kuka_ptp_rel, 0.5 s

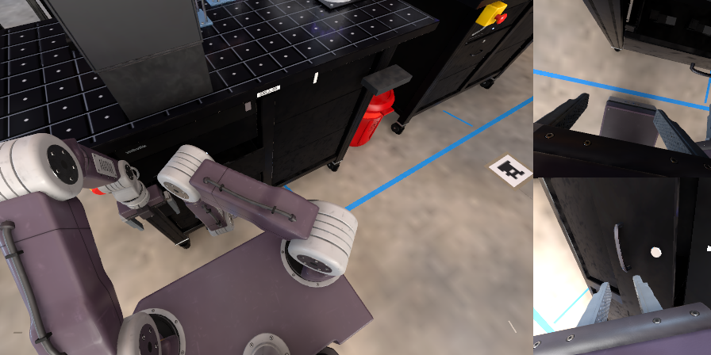R joints -36 77 116 -130 55 86, 451 -110 116, 68 -29 -67, 71 2 71, 39. L joints -8 46 109 0 25 8, 422 136 213, 0 0 -100, 0 -100 0, 110. Torso joints 586. Camera 1 -33 943, 45 -25 -86, -49 -87 0

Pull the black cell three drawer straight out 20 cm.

R: PTP_REL {A1 2.40, A2 8.10, A3 -1.12, A4 -15.69, A5 14.73, A6 11.97}
R: GRIP(33.0)
